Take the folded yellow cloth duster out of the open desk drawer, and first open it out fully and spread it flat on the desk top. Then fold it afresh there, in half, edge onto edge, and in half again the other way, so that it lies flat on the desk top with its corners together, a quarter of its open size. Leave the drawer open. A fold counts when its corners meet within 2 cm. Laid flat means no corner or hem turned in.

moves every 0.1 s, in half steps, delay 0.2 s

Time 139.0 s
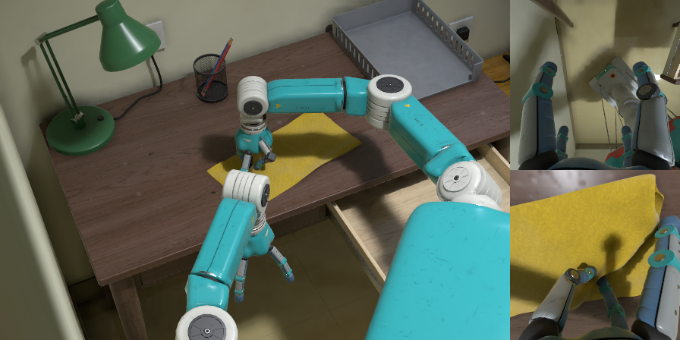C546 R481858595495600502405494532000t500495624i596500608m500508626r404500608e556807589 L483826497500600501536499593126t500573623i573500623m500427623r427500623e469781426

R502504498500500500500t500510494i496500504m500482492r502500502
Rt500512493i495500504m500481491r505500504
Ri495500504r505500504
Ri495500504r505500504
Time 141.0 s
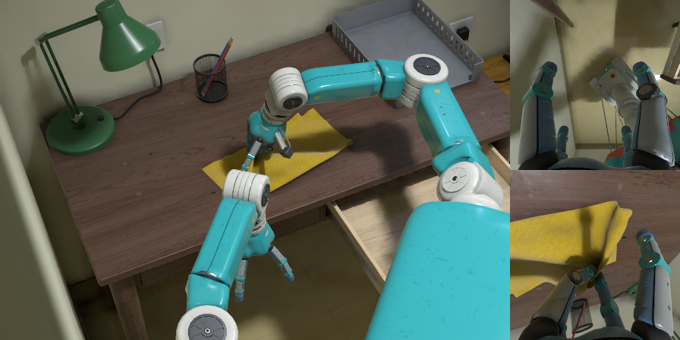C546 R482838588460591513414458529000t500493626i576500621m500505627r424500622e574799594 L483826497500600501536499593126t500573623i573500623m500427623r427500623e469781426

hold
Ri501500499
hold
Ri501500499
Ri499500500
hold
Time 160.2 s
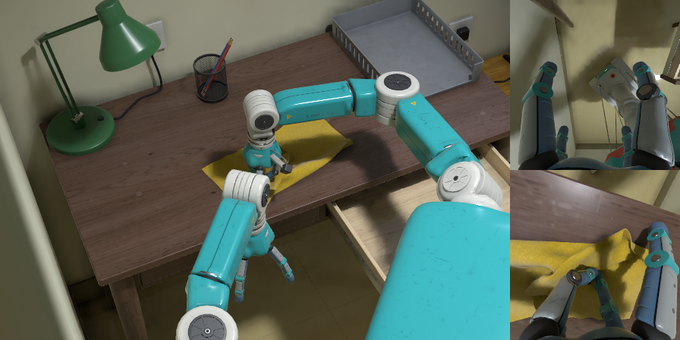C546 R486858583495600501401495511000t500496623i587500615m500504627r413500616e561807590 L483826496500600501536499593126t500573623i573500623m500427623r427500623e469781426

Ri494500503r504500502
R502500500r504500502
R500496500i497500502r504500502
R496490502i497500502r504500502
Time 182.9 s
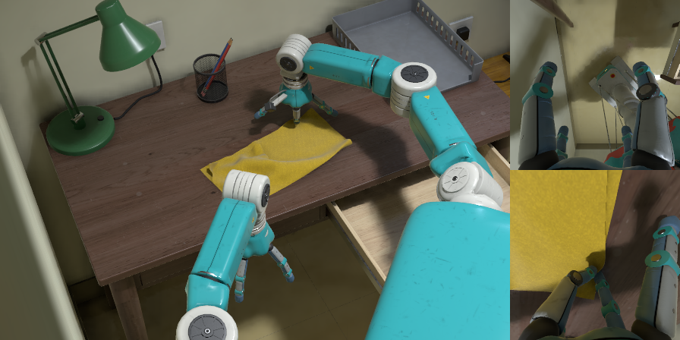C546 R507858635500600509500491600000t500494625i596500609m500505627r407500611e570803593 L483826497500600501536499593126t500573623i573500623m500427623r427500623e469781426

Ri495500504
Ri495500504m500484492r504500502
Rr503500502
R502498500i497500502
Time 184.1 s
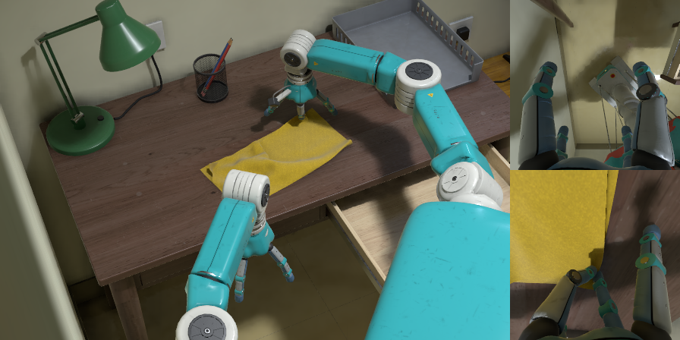C546 R511856636501600510505490599000t500494625i584500618m500503627r420500620e572802593 L483826497500600501536499593126t500573623i573500623m500427623r427500623e469781426

R523498508500512500500r504500502
R517498506502510500500r503500501
Rr502500501
hold
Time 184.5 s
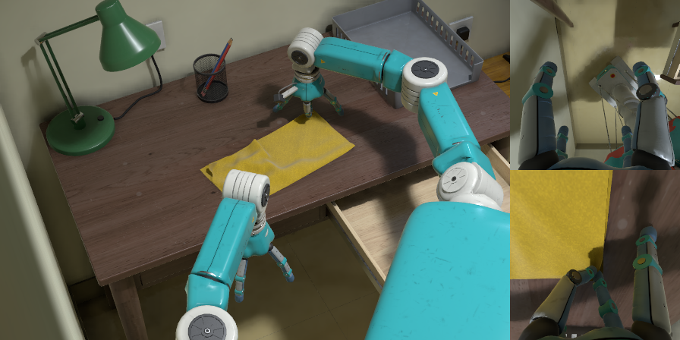C546 R515856638502599510514490599000t500494625i581500620m500503627r423500621e576801594 L483826497500600501536499593126t500573623i573500623m500427623r427500623e469781426

hold
R504502502
R506506503
hold
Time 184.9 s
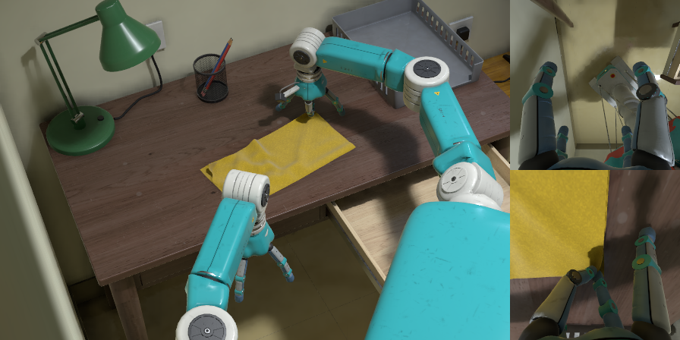C546 R516856639502599511516489598000t500494625i581500620m500503627r425500622e576801594 L483826497500600501536499593126t500573623i573500623m500427623r427500623e469781426

hold
R502498500
hold
Rt500511494
Rt500505496m500491495r495500497
Rt500495498i508500494m500505498r487500493
Rt500488499i513500491m500516499r485500491
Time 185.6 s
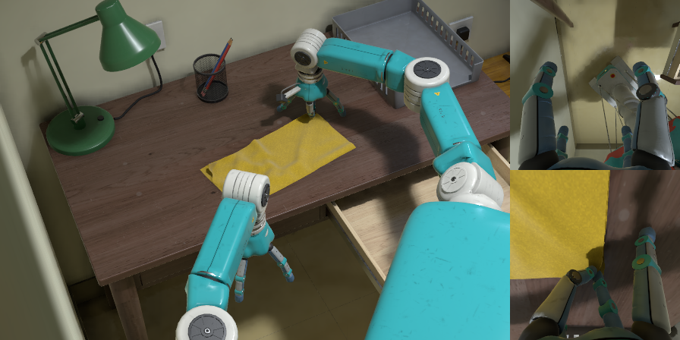C546 R517857639502599511516489598000t500494625i581500620m500503627r425500622e577801594 L483826497500600501536499593126t500573623i573500623m500427623r427500623e469781426

Rt500488499m500516496r486500491
Rt500490499m500516496r490500492
Rt500496500m500508498r493500494
Ri503500497m500503500
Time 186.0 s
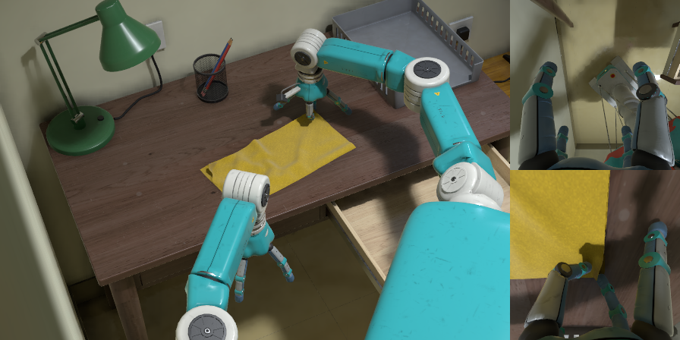C546 R517857639502599511516489598014t500485623i589500615m500512625r411500614e577801594 L483826497500600501536499593126t500573623i573500623m500427623r427500623e469781426

Rt500501500i503500497
Rt500501500i503500497
R502494500
R502494504506500499500
R503494510510500499500
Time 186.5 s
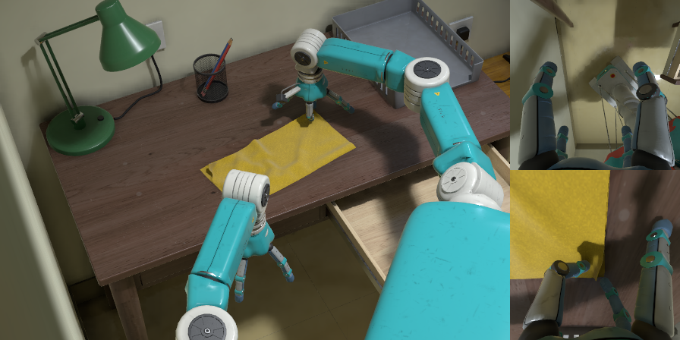C546 R517857639502599511516489598024t500481623i592500612m500519623r404500608e577801594 L483826497500600501536499593126t500573623i573500623m500427623r427500623e469781426

R503496514
R504498520502500500500
R504500520
R506500520
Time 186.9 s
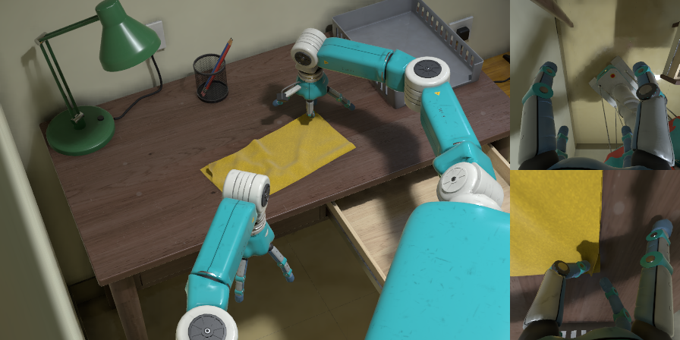C546 R517857641503599515516485598024t500481623i592500612m500519623r404500608e577801594 L483826497500600501536499593126t500573623i573500623m500427623r427500623e469781426

R503502514
R501504506
R502504502
hold
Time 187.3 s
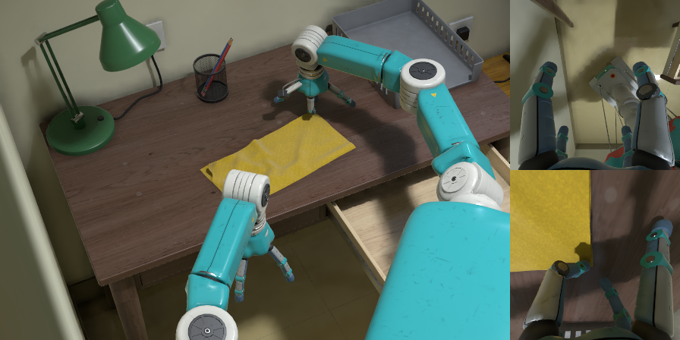C546 R518858646503599515516485598024t500481623i592500612m500519623r404500608e574802594 L483826497500600501536499593126t500573623i573500623m500427623r427500623e469781426

R502500500
R502498500
R502488500
R500472498t500499501
R493444491t500499500
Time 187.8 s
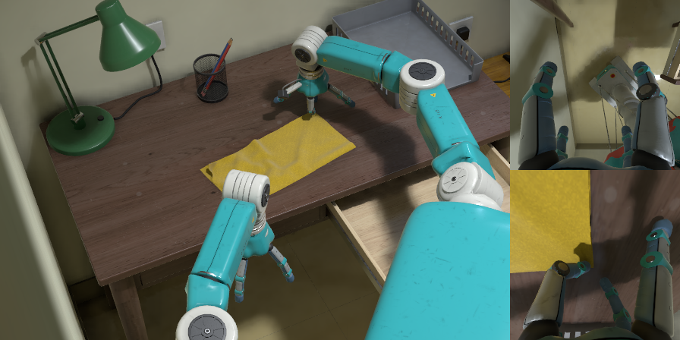C546 R518858646503599515516485598023t500482623i592500612m500519623r404500608e574802594 L483826497500600501536499593126t500573623i573500623m500427623r427500623e469781426

R486426483500502500500
R482446480498514504500
R480478478495528509500
R473492473493534511500
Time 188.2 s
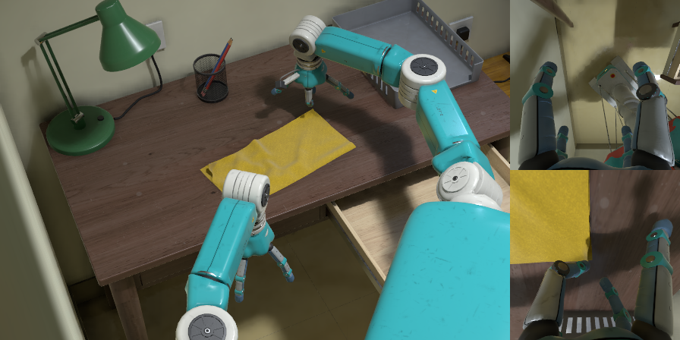C546 R516848644503599515516485597025t500481623i592500612m500519623r404500608e574798594 L483826497500600501536499593126t500573623i573500623m500427623r427500623e469781426

R466492463493536511500
R464492459493536511500
R464494461493534511500
R464494461493534511500
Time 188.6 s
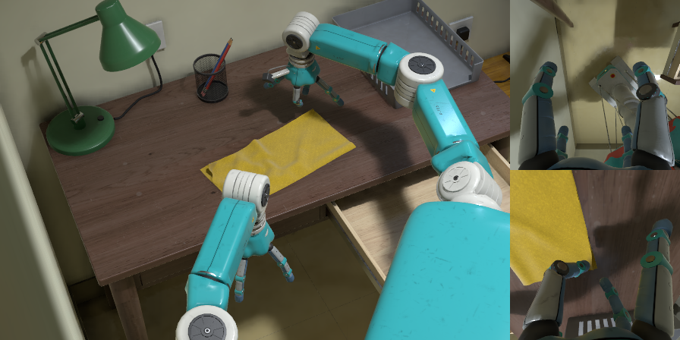C546 R510845638499599511540491591025t500481623i592500612m500519623r404500608e572798593 L483826497500600501536499593126t500573623i573500623m500427623r427500623e469781426

R462492460493534511500
R462492460493534511500
R464492459493534511500
R466492461493534509500
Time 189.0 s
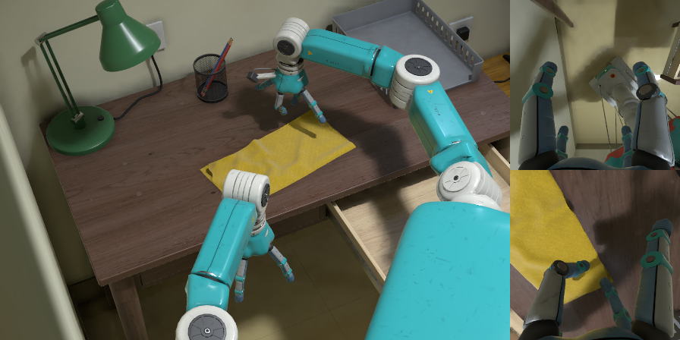C546 R501844629493600506563500578025t500481623i592500612m500519623r404500608e570798593 L483826497500600501536499593126t500573623i573500623m500427623r427500623e469781426

R464494463493534509500
R462494464493534511500
R462496466493534511500
R458496462493534511500
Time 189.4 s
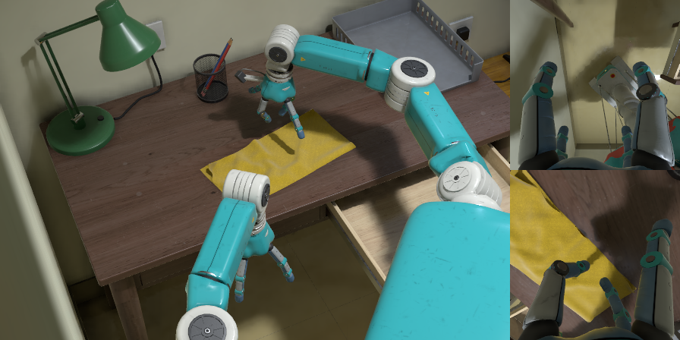C546 R494843621488599503579507562025t500481623i592500612m500519623r404500608e567799592 L483826497500600501536499593126t500573623i573500623m500427623r427500623e469781426

R447498457495534511500
R444502459495534511500
R442504462493534511500
R442502462493534511500
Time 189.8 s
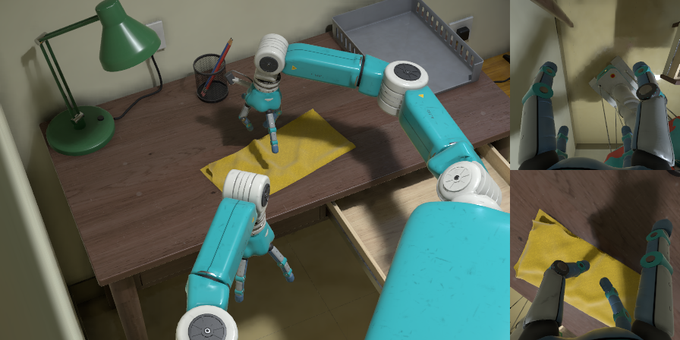C546 R483843612480598502592518536025t500481623i592500612m500519623r404500608e563801591 L483826497500600501536499593126t500573623i573500623m500427623r427500623e469781426

R442502462493534511500
R444504463493534511500
R444504465495534511500
R448504467495532511500
